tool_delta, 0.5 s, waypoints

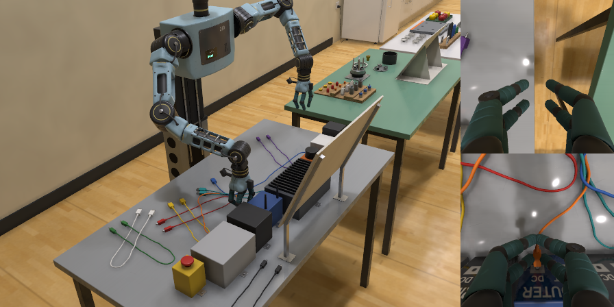R -13 1004 1390, 0 100 0, 62 0 79, 0, tips 18 -6 128, 19 3 127, -19 11 130, -19 -11 130. L 308 930 2096, 0 100 0, 60 0 80, 24, tips 19 20 131, 19 -20 131, -19 -21 131, -19 21 131. Base. Camera 1051, -3 49 87, 100 6 0

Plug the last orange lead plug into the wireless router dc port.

R493500499500500500500t500522486i500469475m500459468r500541469 L500500500500500500501t500501500i500500500m500499500r500500500 B500500500
